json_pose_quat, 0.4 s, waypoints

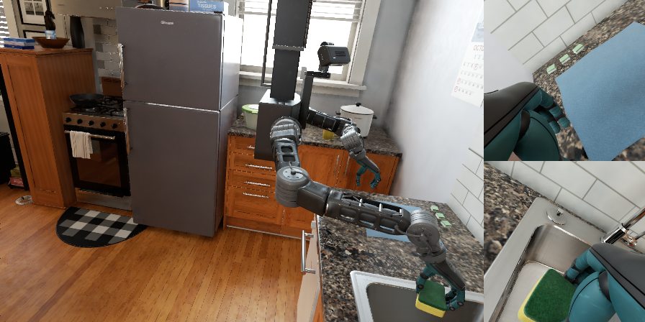R 505 -690 969, -8 3 -100, 97 -22 -9, 49, tips 16 11 125, 21 75 126, 4 74 126, -13 71 122. L 432 -71 987, 0 1 -100, -100 1 0, 45, tips 15 -17 124, 21 -77 125, 4 -77 125, -12 -78 122. Base. Camera 54 -1400 1597, -14 91 -40, 98 18 7
{"right": {"position": [0.505, -0.690, 0.969], "rotation": [0.037, -0.781, -0.624, 0.024], "gripper": 0.049, "thumb": [0.016, 0.011, 0.125], "index": [0.021, 0.075, 0.126], "middle": [0.004, 0.074, 0.126], "ring": [-0.013, 0.071, 0.122]}, "left": {"position": [0.432, -0.071, 0.987], "rotation": [0.003, -0.702, 0.712, 0.003], "gripper": 0.045, "thumb": [0.015, -0.017, 0.124], "index": [0.021, -0.077, 0.125], "middle": [0.004, -0.077, 0.125], "ring": [-0.012, -0.078, 0.122]}, "base": [0.000, 0.000, 0.000]}

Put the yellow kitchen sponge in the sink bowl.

{"right": {"position": [0.502, -0.730, 0.886], "rotation": [0.031, -0.817, -0.575, 0.024], "gripper": 0.033, "thumb": [0.015, 0.018, 0.125], "index": [0.021, 0.073, 0.126], "middle": [0.004, 0.073, 0.125], "ring": [-0.013, 0.069, 0.121]}, "left": {"thumb": [0.015, -0.016, 0.124], "middle": [0.004, -0.076, 0.125]}}
